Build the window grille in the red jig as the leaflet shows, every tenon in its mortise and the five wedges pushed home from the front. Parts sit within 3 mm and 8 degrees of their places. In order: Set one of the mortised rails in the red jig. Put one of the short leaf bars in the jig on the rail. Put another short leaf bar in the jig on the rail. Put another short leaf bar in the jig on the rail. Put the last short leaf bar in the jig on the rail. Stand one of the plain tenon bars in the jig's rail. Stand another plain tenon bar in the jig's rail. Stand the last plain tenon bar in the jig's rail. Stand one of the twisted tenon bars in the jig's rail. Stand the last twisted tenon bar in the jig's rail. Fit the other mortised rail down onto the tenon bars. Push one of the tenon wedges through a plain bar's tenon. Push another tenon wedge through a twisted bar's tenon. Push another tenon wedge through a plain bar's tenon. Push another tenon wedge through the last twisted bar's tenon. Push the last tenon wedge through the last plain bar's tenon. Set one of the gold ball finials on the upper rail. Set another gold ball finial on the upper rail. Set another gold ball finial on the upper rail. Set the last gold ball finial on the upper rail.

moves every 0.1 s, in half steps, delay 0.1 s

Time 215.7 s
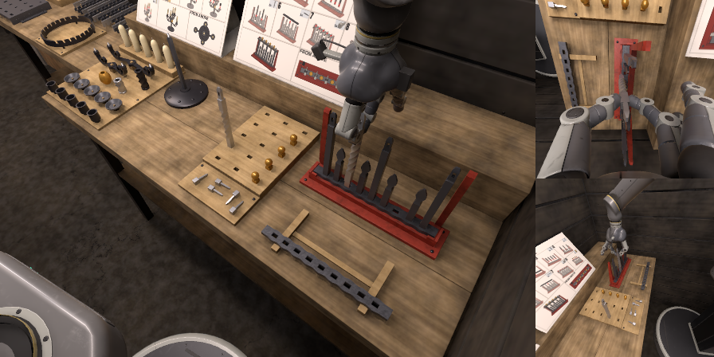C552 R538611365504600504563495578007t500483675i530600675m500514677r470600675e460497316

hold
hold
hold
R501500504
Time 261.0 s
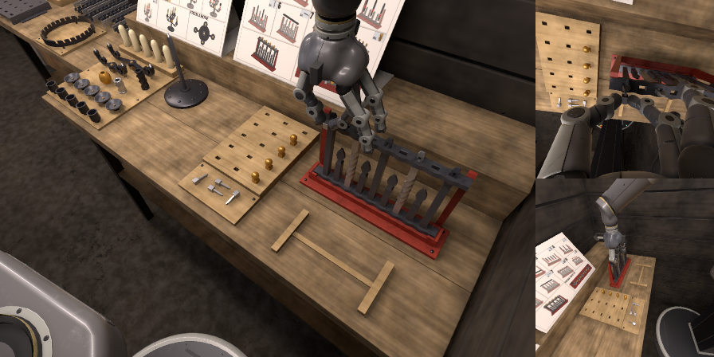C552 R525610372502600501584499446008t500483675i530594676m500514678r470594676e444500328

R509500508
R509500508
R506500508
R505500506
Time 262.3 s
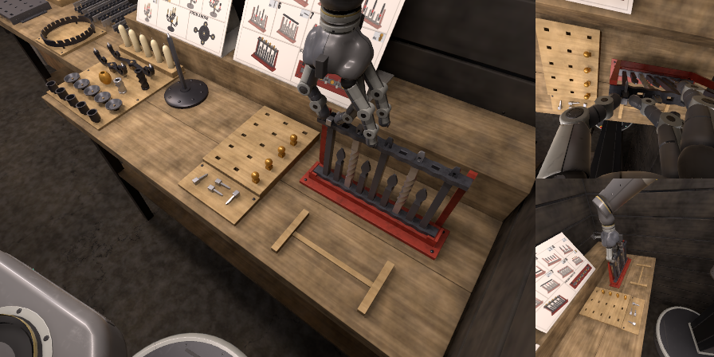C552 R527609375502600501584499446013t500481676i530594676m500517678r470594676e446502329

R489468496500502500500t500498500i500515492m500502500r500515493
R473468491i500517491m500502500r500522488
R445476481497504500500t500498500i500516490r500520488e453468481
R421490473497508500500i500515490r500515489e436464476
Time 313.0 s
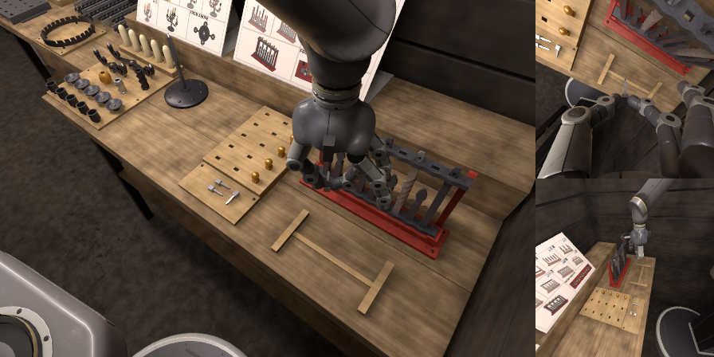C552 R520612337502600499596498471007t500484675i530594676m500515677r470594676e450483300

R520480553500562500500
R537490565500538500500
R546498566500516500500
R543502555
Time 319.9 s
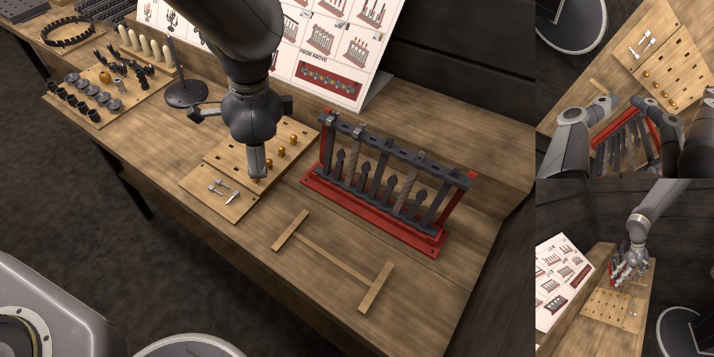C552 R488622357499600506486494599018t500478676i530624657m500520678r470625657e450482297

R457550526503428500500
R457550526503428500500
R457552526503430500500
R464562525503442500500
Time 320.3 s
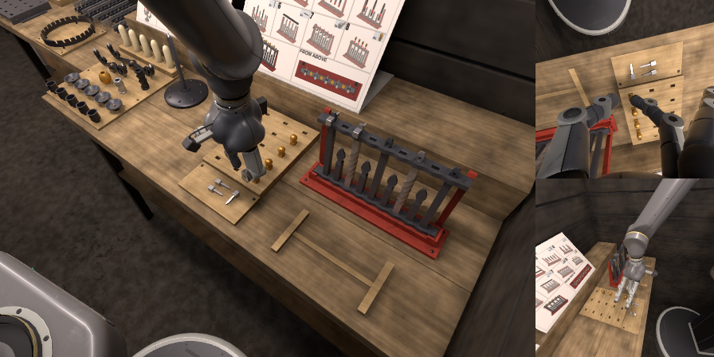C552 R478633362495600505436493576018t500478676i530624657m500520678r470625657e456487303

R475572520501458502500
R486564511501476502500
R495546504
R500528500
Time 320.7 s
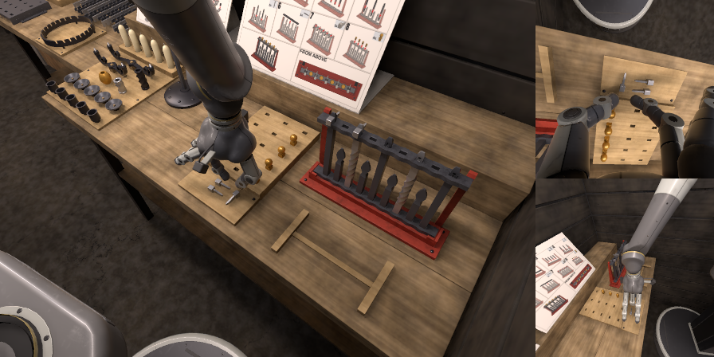C552 R473646366493600504414492551018t500478676i530624657m500520678r470625657e463496312

R502516499
R502506499
hold
hold
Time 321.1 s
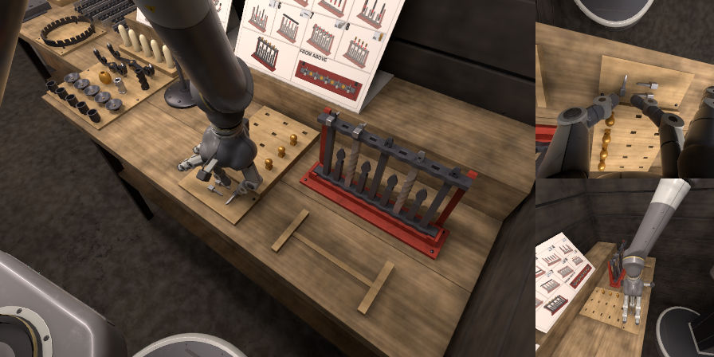C552 R473652367493600504414491550018t500478676i530624657m500520678r470625657e465499315

R500500500
R500504500
R499516498500498500500
R500528497500498497500
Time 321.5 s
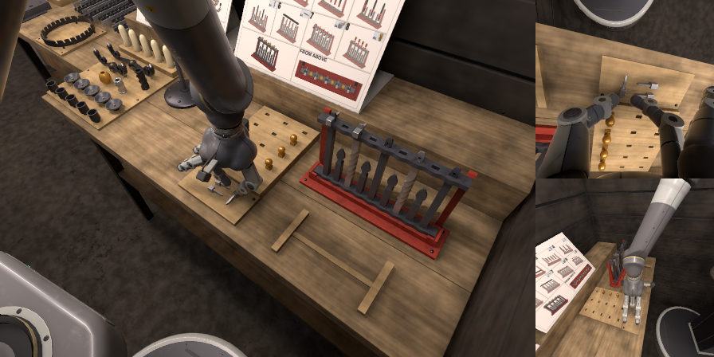C552 R472652366493600504414491550018t500478676i530624657m500520678r470625657e465499315

R502530499
R500522500t500504500m500496500
R501512502t500505500m500495500
R502506499m500495500
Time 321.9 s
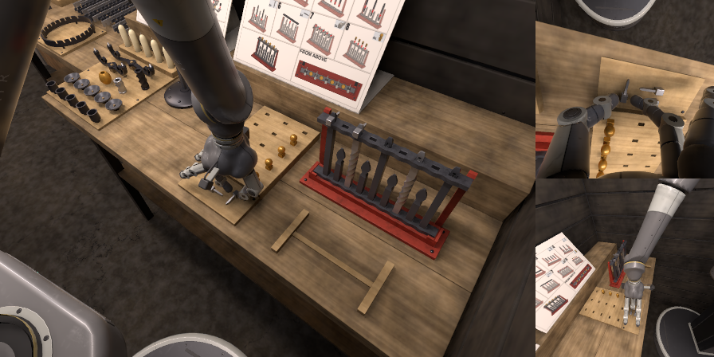C552 R473658366494600504413492549018t500478676i530624657m500519678r470625657e466502318

Rt500505500m500495500
R499504498t500502500m500499500
Rt500502499m500495498r500499501
Rt500504498i500496503m500491496r500496504
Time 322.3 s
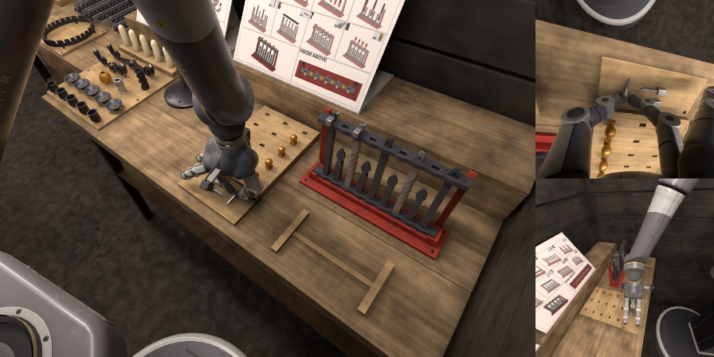C552 R473658366494600505413493549010t500483676i530624657m500516679r470625657e466503318

Rt500506497i500493506m500489495r500493506
R497504500i500493506r500492507
R497502500t500506498i500492506r500492506
R497490500i500492506r500492506
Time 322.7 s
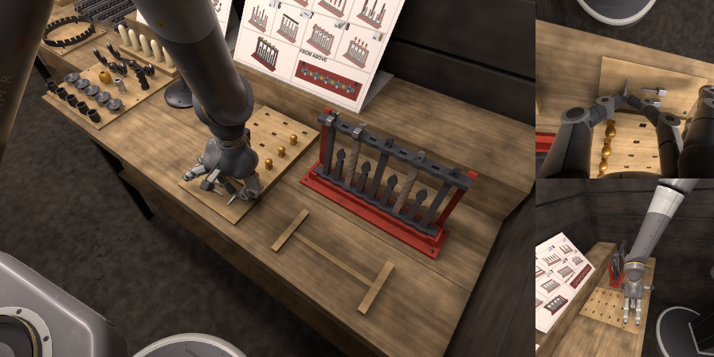C552 R473658366494600504413493549008t500483675i530619662m500514677r470619662e466503319

R499476498i500492506m500491497r500492506
R500452500i500492505r500492505
R500430500500502500500i500492505r500493505
R508416494498514501500r500497502
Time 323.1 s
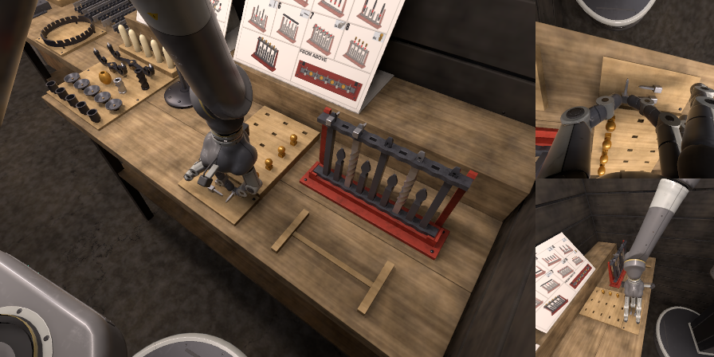C552 R473653366494600505413492549008t500483675i530610669m500514678r470610669e465499315

R516416485500530503500i500493504r500496502
R530436474501552502500r500501499
R543458467500570500500
R544472466498576501500i500497501
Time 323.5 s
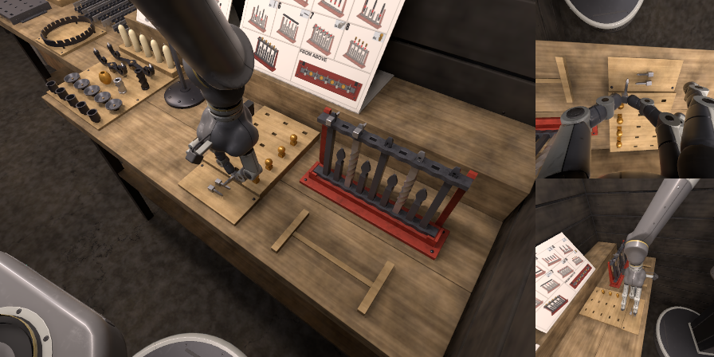C552 R476636363495600507427492568008t500483675i530602673m500514678r470602674e458489304

R543474467498574501500
R543474464500574500500i500498501
R542474463500576500500i500496501r500505497
R542474465500576500500
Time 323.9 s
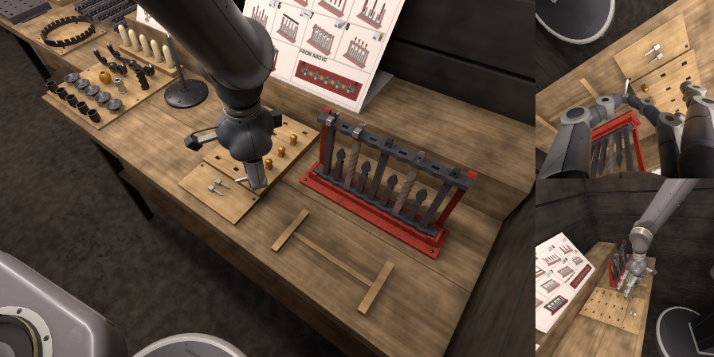C552 R486630356499600508476491597008t500483675i530598675m500514678r470603673e454484299

R544474466499574498500
R546474465499574498500
R546474465500576500500
R543476464500576500500
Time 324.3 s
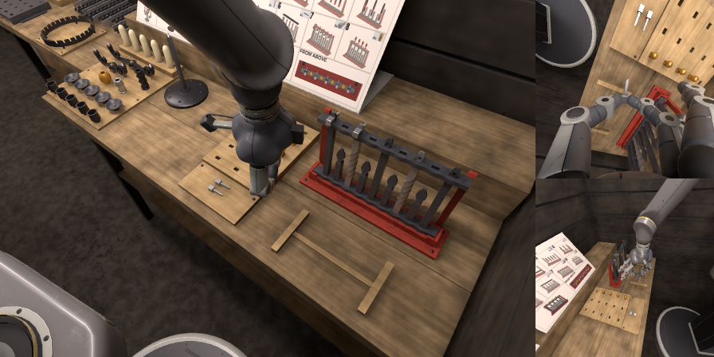C552 R496624348504600508534491594008t500483675i530594676m500514678r470607671e449481296

R543476464500574500500
R544476466500574500500
R544476466499574498500
R544478466499574498500e489500511
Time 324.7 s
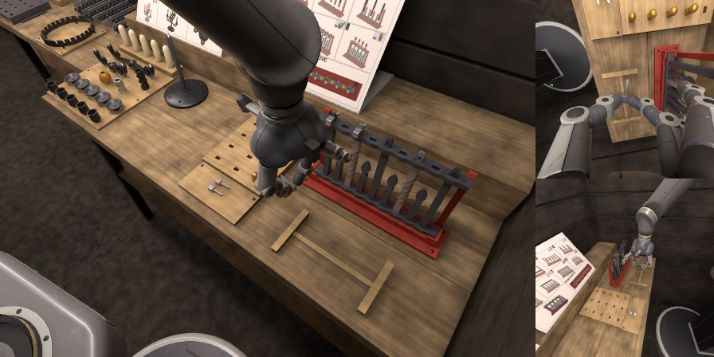C552 R506618340507600505580491559008t500483675i530595676m500514678r470608670e446480295

R543476464500576500500e491502515
R543476464500576500500e496504511
R547476466500574500500
R554476479500572500500
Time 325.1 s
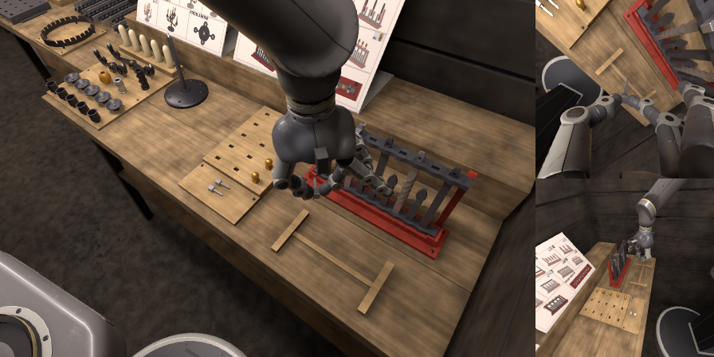C552 R516613333509600500599491505008t500483675i530595676m500514678r470608670e444480297

R559480495497566500500
R563488522497546500500
R563494550500524500500
R560498562500510500500
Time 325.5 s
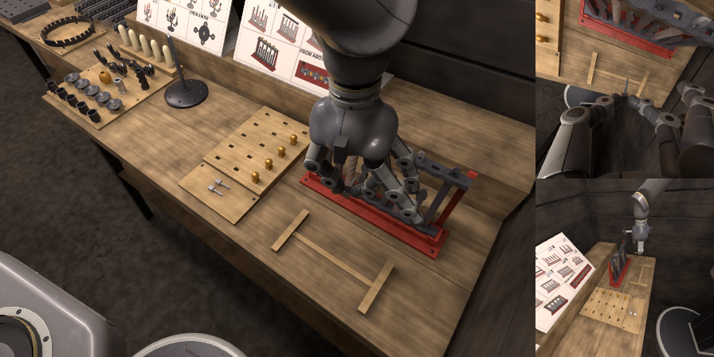C552 R529609332508600496591491459008t500483675i530595676m500514678r470608670e448484304

R554502564
R543502555
R532500541
R520498523
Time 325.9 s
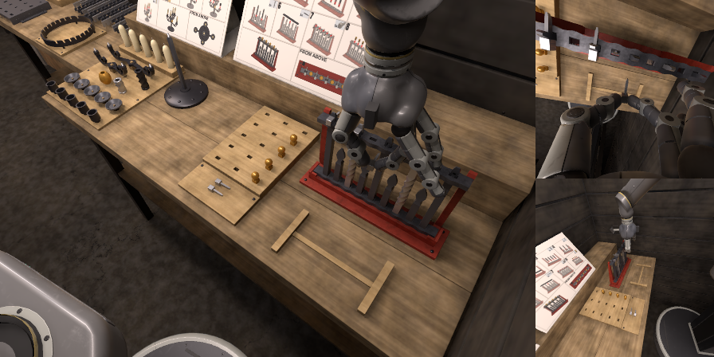C552 R541609345507600495589492454008t500483675i530595676m500514678r470608670e456493314

R511500511
hold
hold
R500498500502500499500
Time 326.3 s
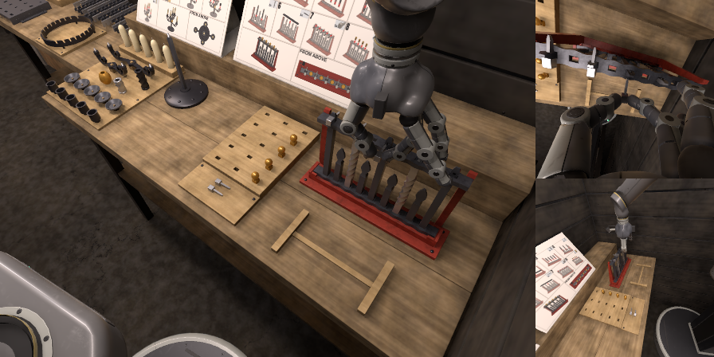C552 R544609349507600495589491455008t500483675i530595676m500514678r470608670e458496316

hold
hold
R500502500503506500500
R501502502504512502500
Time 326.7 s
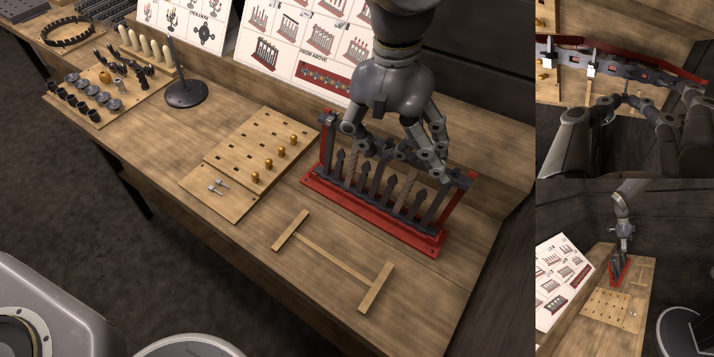C552 R544609349508600496589491455008t500483675i530595676m500514678r470608670e458496316

R501502502504512502500
R501502502503508500500
R501500502
hold
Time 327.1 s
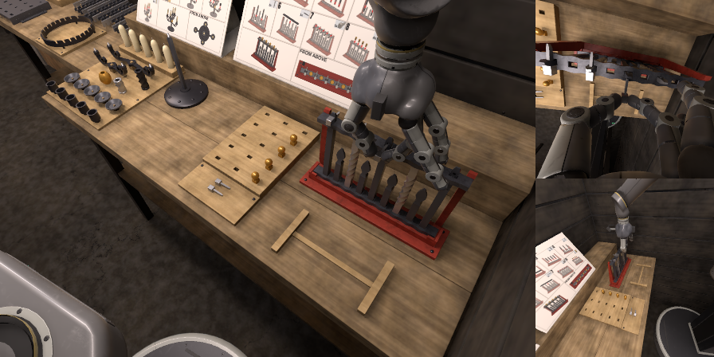C552 R544609349507600498585493448008t500483675i530595676m500514678r470608670e458496316

hold
hold
hold
R500502503500502500500
R501502504
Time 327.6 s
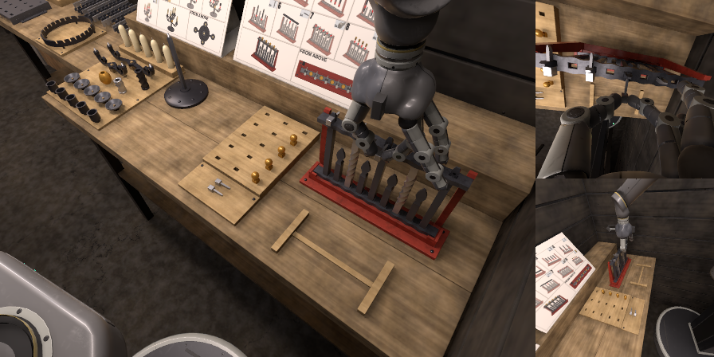C552 R544609349507600498585493447008t500483675i530595676m500514678r470608670e458496316

R504500505
R504500505
R502500503
R502500503
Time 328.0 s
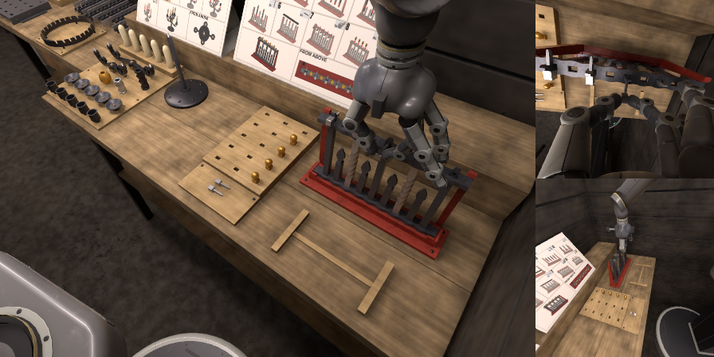C552 R545610350507600498584493447008t500483675i530595676m500514678r470608670e459497316

R504498505
R505500506
R506500508
R506500508
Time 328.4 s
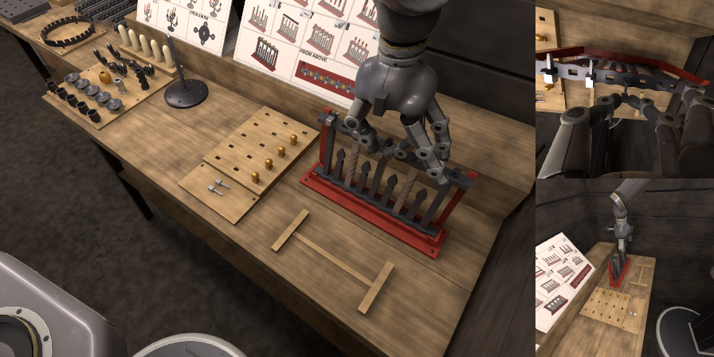C552 R546610352507600498584493447008t500483675i530595676m500514678r470608670e459498317

R508500507
R508500507
R506500508
R506500508
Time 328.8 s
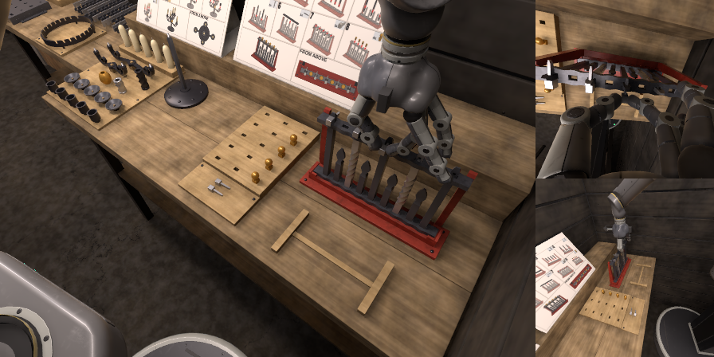C552 R547610353506600498584493447008t500483675i530595676m500514678r470608670e461499318

R508500507
R508500507
R508500507
R505498506
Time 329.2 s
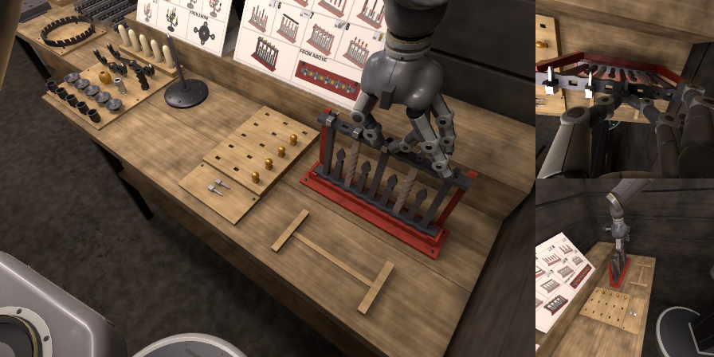C552 R549610355506600498584493447008t500483675i530595676m500514678r470608670e462500319

hold
hold
R501500502
R502500503
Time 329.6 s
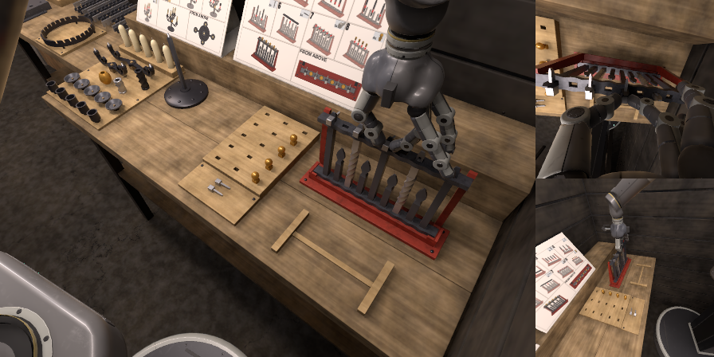C552 R549610356506600498584493447008t500483675i530595676m500514678r470608670e462501319

hold
R502500503
hold
hold
R500500500
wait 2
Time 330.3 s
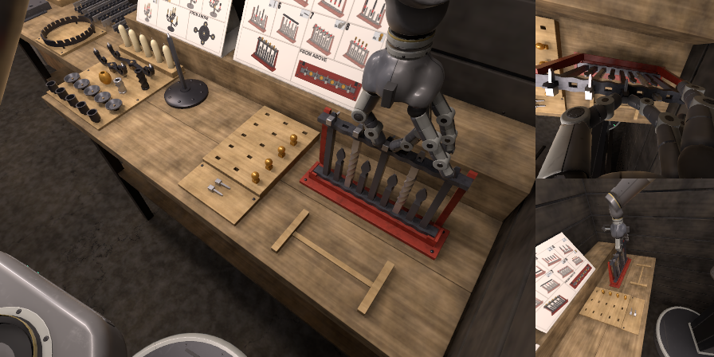C552 R549610356506600498584493447008t500483675i530595676m500514678r470608670e462501319

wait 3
R501498502t500503499m500495498
Rt500501500m500499500
R500496500t500498500m500502500
R498494501t500497500m500503500
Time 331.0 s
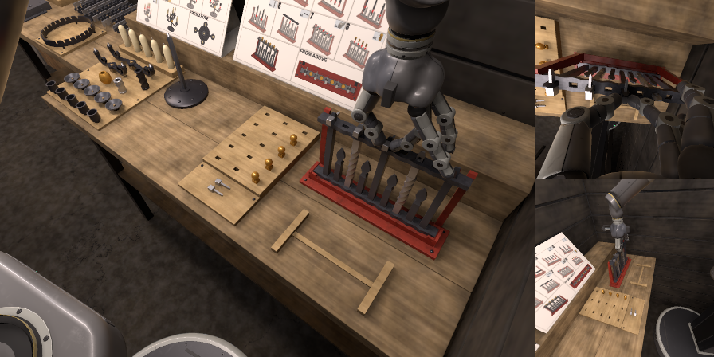C552 R550610356506600498584493447008t500483676i530595676m500514678r470608670e462501319

R498484501t500496500m500504500
R497472500500502500500t500500499i500502499m500501500r500501499
R488466494500506500500t500498500i500514493m500503500r500508494
R474470490500512503500i500517491r500511492
